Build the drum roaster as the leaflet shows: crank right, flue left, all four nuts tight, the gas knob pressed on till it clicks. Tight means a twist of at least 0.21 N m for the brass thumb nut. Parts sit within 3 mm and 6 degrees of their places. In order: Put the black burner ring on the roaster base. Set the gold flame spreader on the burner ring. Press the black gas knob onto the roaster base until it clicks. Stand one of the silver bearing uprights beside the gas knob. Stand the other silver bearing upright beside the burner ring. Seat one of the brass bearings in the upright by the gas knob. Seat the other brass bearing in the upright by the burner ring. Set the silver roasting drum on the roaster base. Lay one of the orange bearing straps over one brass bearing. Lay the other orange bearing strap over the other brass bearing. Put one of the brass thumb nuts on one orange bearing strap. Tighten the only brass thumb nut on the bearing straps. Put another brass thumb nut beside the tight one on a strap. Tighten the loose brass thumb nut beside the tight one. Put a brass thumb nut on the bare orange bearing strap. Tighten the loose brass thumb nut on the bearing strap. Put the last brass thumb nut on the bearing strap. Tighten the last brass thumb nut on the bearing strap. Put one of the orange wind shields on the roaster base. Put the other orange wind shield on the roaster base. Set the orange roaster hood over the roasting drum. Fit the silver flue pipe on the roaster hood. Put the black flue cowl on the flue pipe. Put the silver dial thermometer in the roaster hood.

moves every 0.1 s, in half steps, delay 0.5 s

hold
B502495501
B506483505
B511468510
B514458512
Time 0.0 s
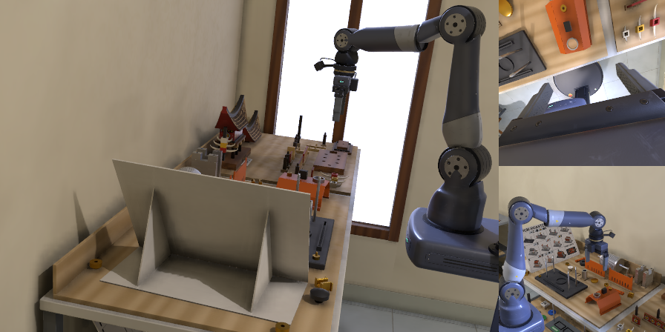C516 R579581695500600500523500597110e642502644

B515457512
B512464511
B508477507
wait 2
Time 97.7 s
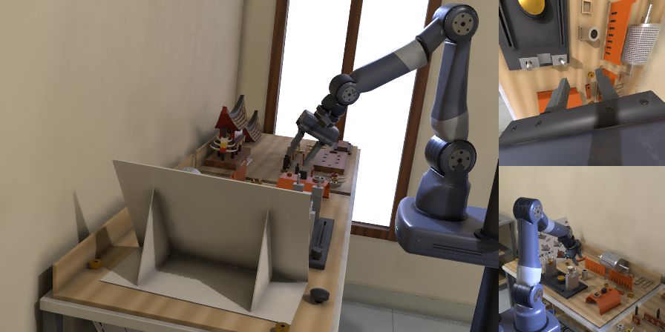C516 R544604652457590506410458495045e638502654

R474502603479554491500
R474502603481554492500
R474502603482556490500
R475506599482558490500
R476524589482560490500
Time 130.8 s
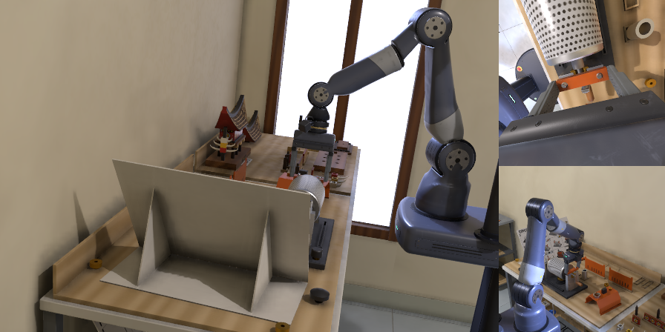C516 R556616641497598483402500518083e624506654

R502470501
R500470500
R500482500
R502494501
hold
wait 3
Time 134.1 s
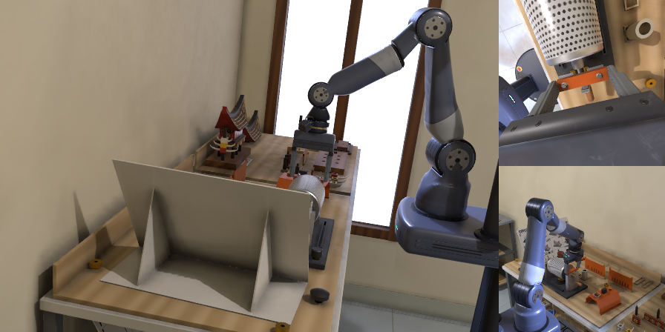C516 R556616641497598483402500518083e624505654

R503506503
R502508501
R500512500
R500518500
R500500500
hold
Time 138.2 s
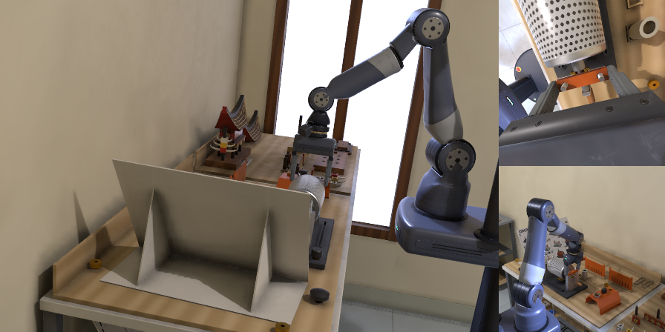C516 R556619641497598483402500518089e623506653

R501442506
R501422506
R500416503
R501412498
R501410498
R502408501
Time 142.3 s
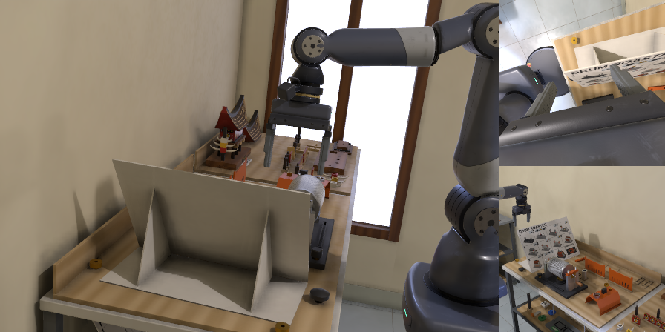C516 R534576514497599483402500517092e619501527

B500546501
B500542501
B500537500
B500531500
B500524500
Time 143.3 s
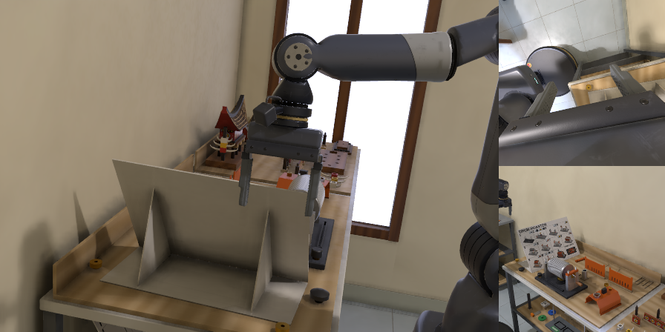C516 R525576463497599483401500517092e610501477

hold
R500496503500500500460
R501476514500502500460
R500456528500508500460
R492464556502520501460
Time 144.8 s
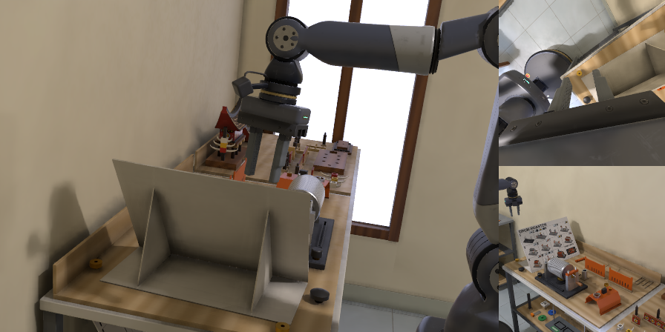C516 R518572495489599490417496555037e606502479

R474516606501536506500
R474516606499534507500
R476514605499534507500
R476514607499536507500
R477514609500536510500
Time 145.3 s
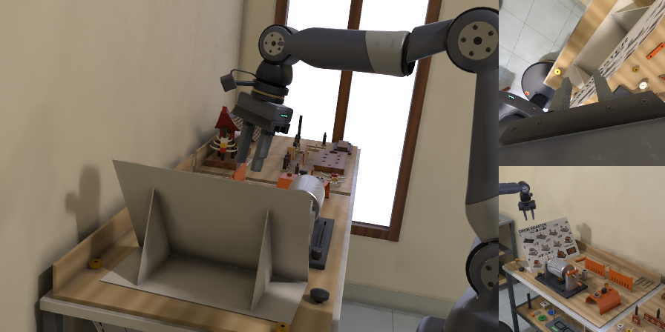C516 R511576525482598496441492580037e596505488

R479516607500536510500
R479516607498536509500
R475520602497534510500
R475528593495534512500
R470544579495536512500
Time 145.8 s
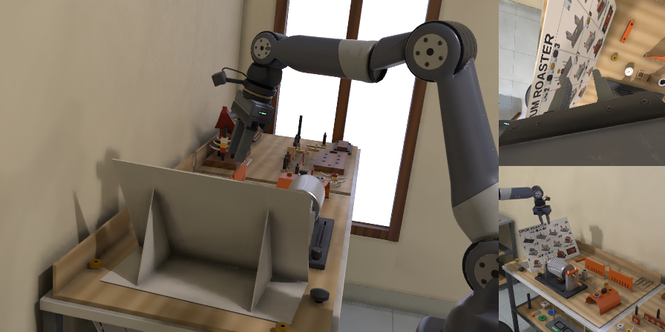C516 R505580554475597502471491595037e586512502

R468560567495536512500
R464572546495536512500
R460584529495534512500
R456592518497524510500
R456596513498516506500
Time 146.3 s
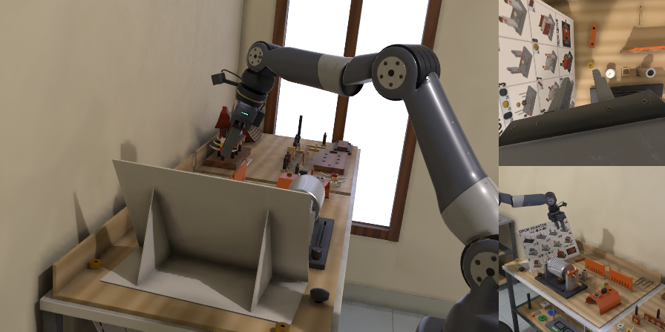C516 R498588581467594507505494600037e577525518

R458594510499508504500
R460596508
R458596510
R458596510
R465582510
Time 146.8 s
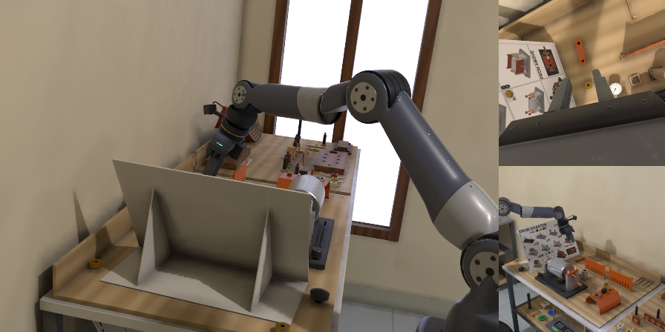C516 R486612590462592513532500595037e569539526

R475558508
R489528504
R497508500
R501496498
hold
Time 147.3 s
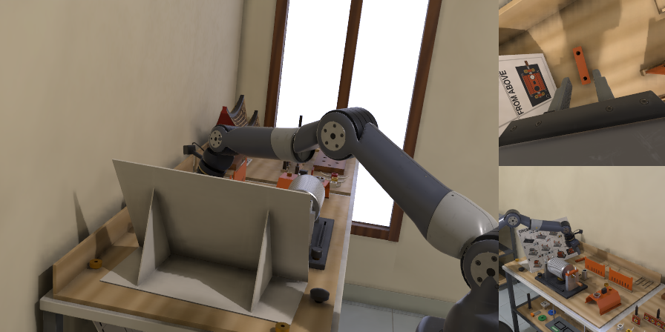C516 R475638593462592513533501595037e559560531

R501500498
R494512501
R490526502500502500500
R489532501
R490526502
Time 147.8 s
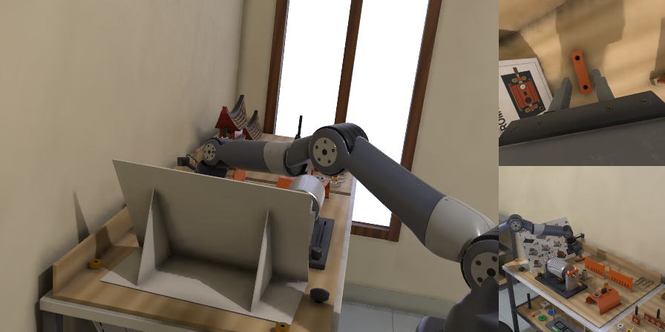C516 R474642594461591513533500595037e557564532

R494514501
hold
R501498498
R503498500500500500472
hold
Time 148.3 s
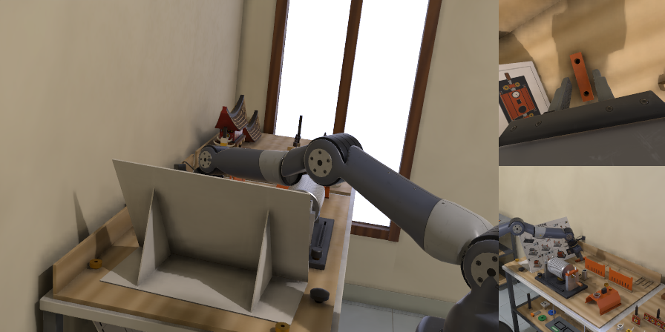C516 R471648595462591513533500594037e555572533

hold
hold
hold
hold
hold
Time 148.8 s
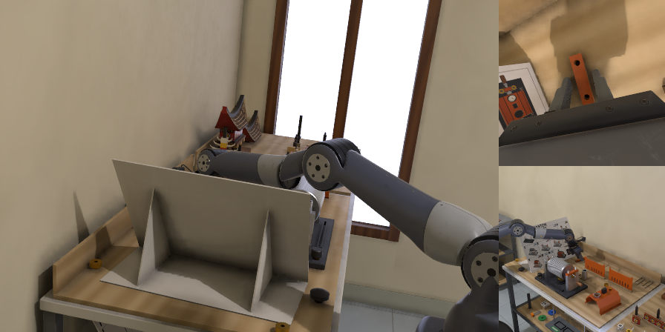C516 R471649595462591513533500594027e555573533

hold
hold
hold
R500498497
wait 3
R505472497
R513444497
R528422497502498501500
R547420497500496500500
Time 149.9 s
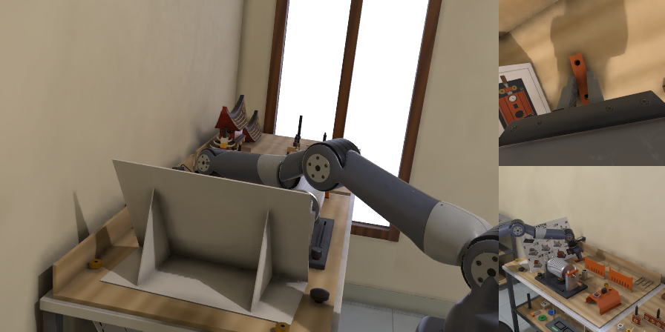C516 R471649595462591513533500594019e555573533

R568426494500494500500
R581442490
R590446492498496499500
R592448496498494499500
R595448496500494500500
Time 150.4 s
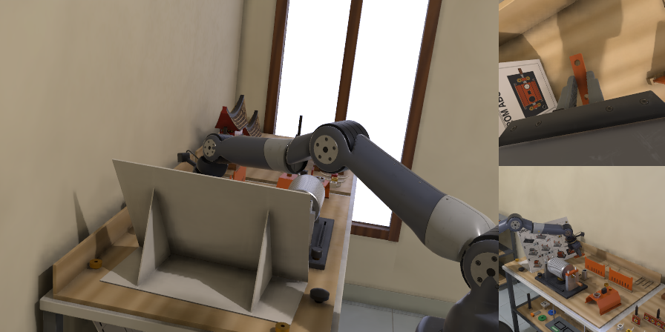C516 R476634594461591513532500595019e560558531

R593446494500496500500
R592446493498496499500
R592448493500494497500
R592450493501494498500
R590450492500496500500
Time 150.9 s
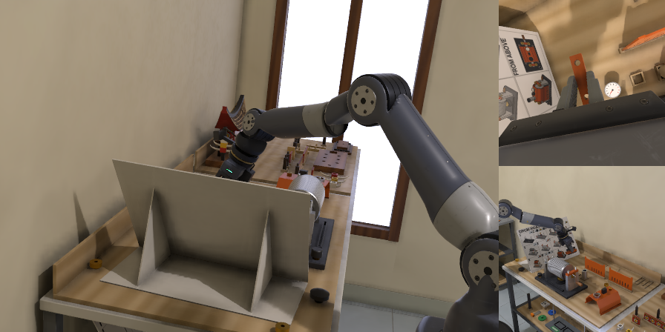C516 R500620592460591511527500596019e576534527

R594452493498496499500
R593460494498494499500
R582486495500494500500
R568516494500494500500
R542538496
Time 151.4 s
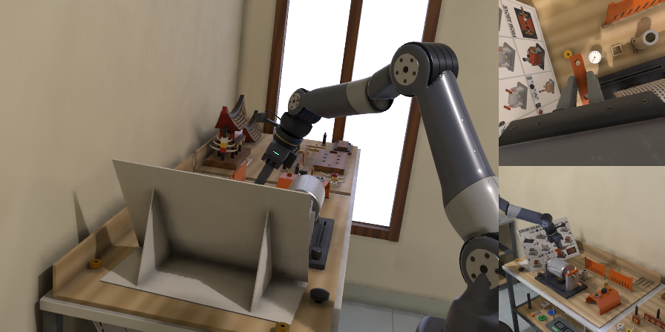C516 R525606591460591510523500597019e592518520

R520544498
R506530499
hold
hold
hold
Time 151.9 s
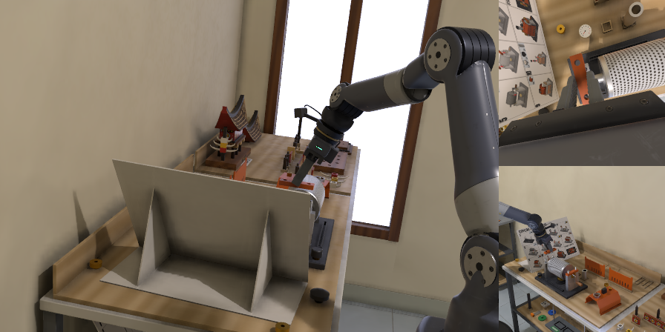C516 R545605589460591508518500598019e602513517

hold
hold
R498500499
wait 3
R503500500
R509500502
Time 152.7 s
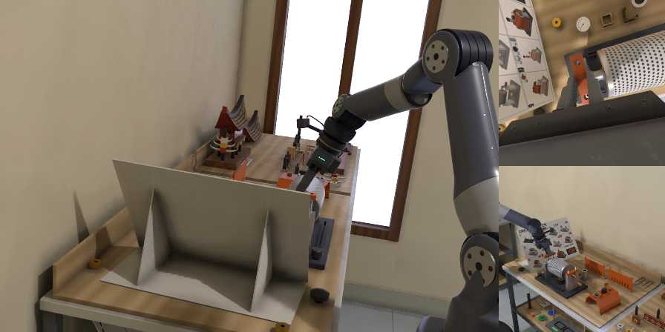C516 R545609589460591508518500598019e601514518

R510502500
R506500499
R501500498
R501502498
R501506498
R500510500
R500510500
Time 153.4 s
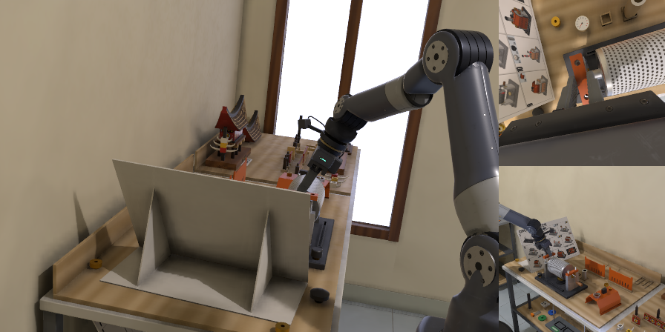C516 R546610589460591507518500598019e602514518

R501510498
R501508498
R501510498
R501510498
R501508498
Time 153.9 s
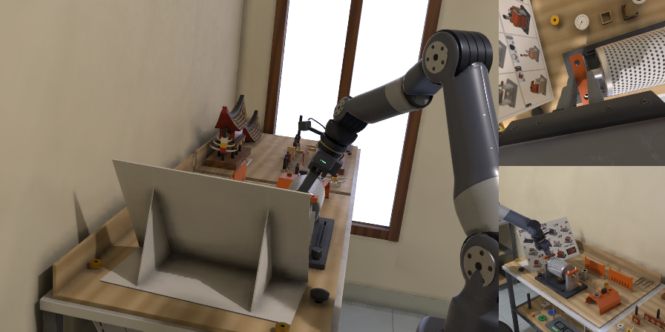C516 R546612590460591507518500598019e601515519

R502506501
R503504503
R502502501
R501502498
R503504497
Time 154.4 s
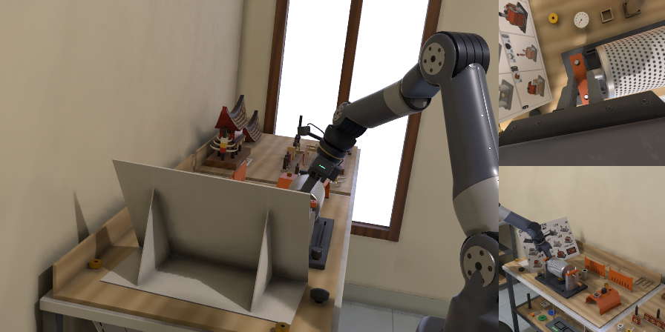C516 R546615589460591507518500598019e601515520

R504504495
R506504499
R506506502
R504506501
R503508500
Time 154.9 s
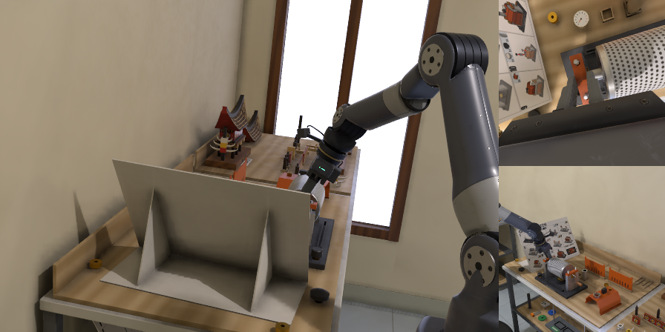C516 R546615590460591508518500598019e601516520

R503512500
R503516500
R500500500500500500500
R503500500
hold
hold
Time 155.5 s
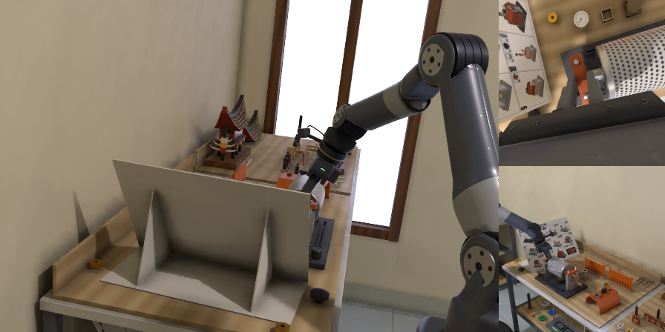C516 R546615590459591508518500598019e601516521

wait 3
R501500498500500497500
hold
hold
R502502501500498500500
hold
R498504499
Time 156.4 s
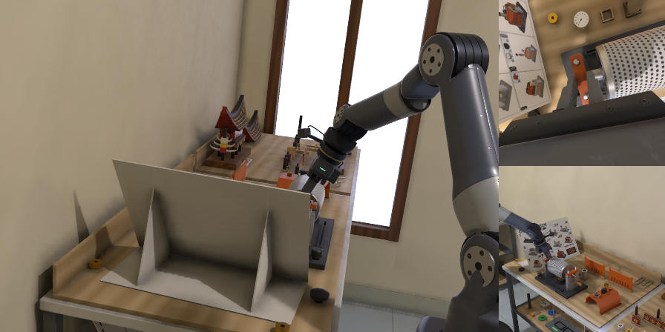C516 R546615590459591508518500598019e601516520

R500504497
R504502495
R505502497
R506504499
R503504500
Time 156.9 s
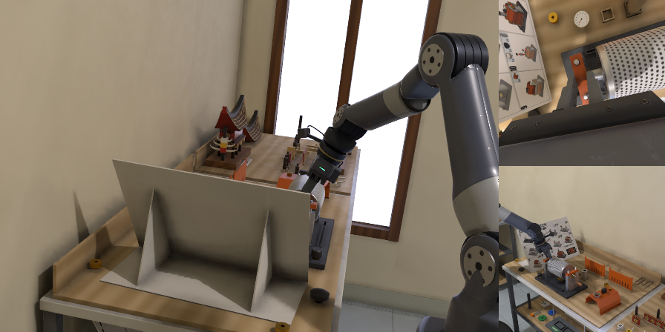C516 R546615590459591507518500598019e601516521

R500504500
R498504499
R500504497
R500506497
R501506498
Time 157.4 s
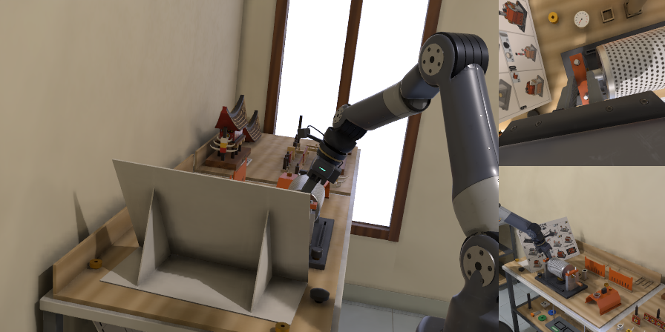C516 R546615589459591507517500598019e601516521

R501510498
R501514498
R501514498
R501508498
R501506498
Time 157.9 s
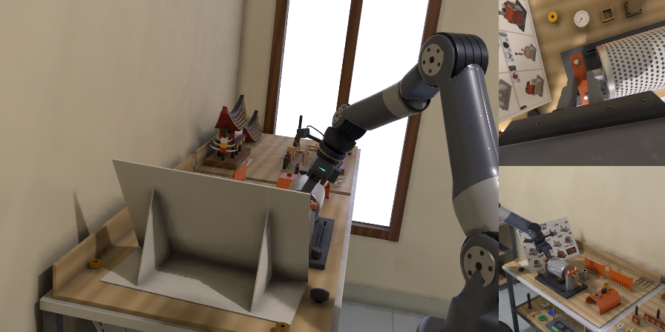C516 R546615590460591507518500598019e601516521

hold
hold
R500498500500500500500
hold
hold
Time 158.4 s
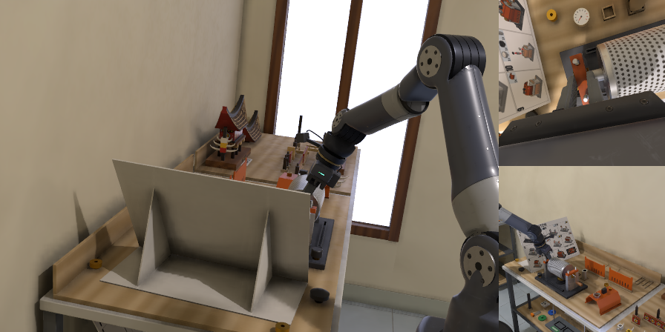C516 R546618589459591507517500598019e600517522

hold
R501500498500500500514
R501500498500500500509
hold
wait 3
R511476496
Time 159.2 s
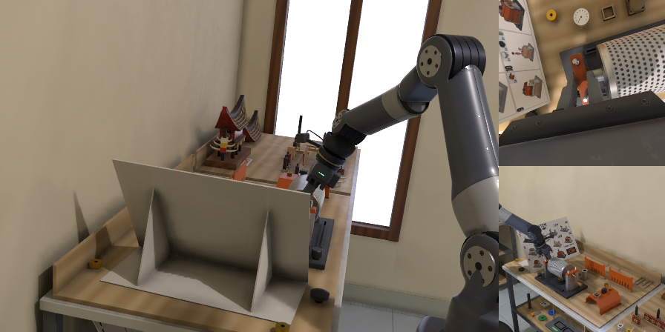C516 R546618589459591507518500598026e600517522

R524452494
R532430490
R534422481498504499518
R521424455495514496500
R506436430491526492500
R490450411491530492500
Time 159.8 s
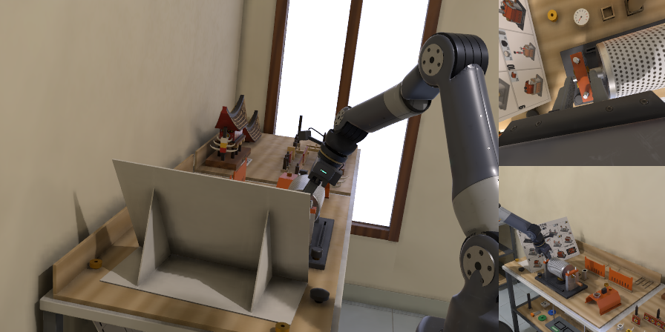C516 R548613589459591507517500598028e602514519

R483462405491530492500
R481466404491530492500
R481464404492528494500
R482464402491528495500
R484464401491530495500
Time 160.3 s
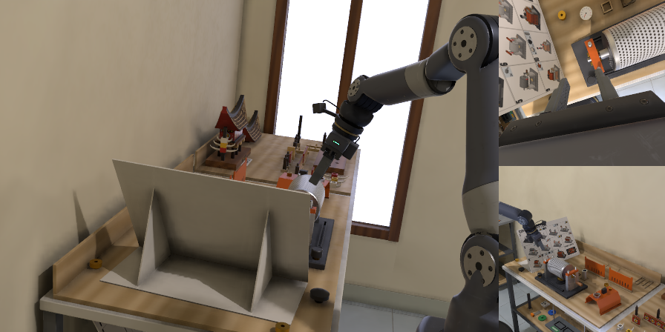C516 R552595575464593509534504594046e609505501

R482464402492530494500
R480464405494530495500
R480464405494530495500
R481462407494530495500
R479462407494530495500
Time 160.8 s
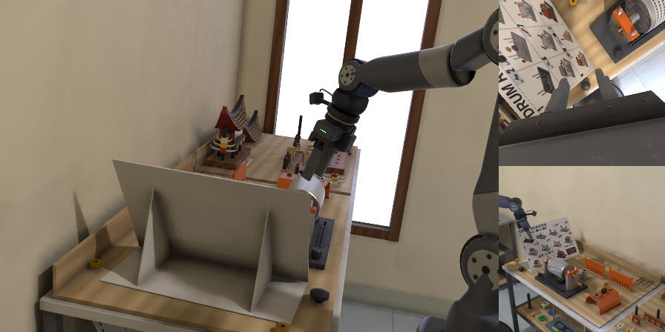C516 R547586548473596511559507580046e616501482

R477466406494532495500
R479476410495532493500
R482488415497534495500
R487516432497536495500
R491542451497536495500
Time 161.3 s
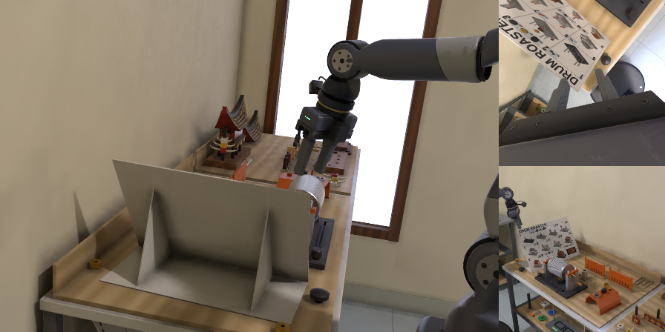C516 R542575521482597514580507560046e625500473

R496574471497534495500
R500594487498532496500
R502604494500528497500
R503604497501522498500
R502604501501512498500
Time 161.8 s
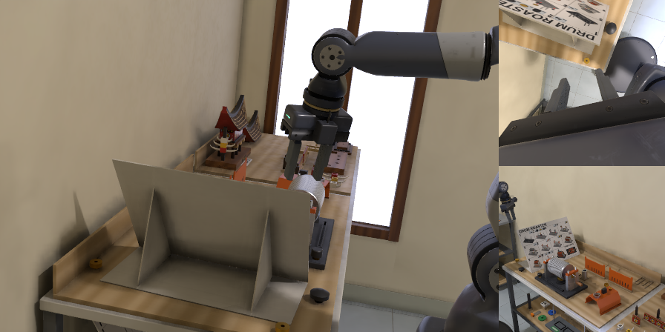C516 R538576501492598516595503530046e623500474

R499606502
R499604502
R502604501
R500604500
R500602500
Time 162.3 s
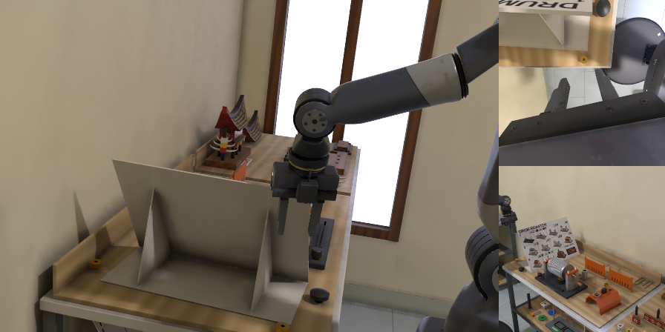C516 R538604499499598518600500508046e609501477

R500584500
R500560500
R500530500499500502500
hold
hold
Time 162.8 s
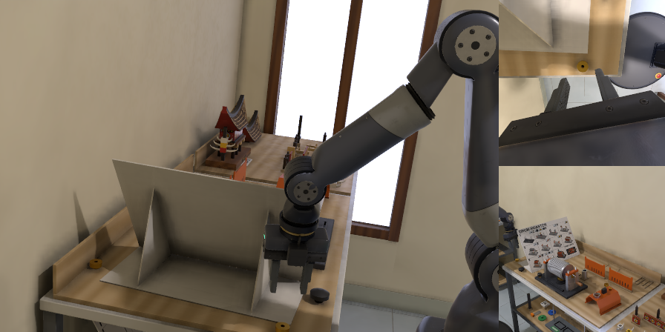C516 R537633499499598518600499508046e588507480

hold
hold
hold
R502500501
hold
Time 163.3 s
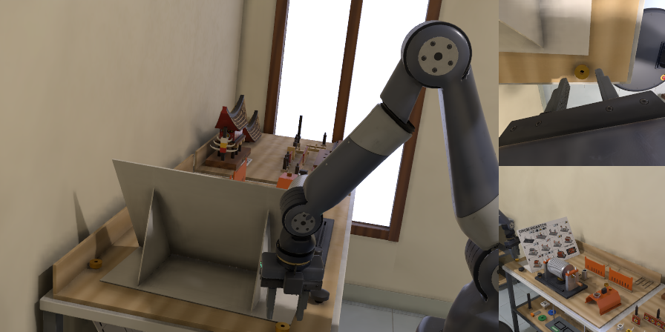C516 R537642499499599517600500508046e581511482

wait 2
R502516504
R502532507
R502538510
R502532507
R502520504
R502506501
hold
R500498500500500500471
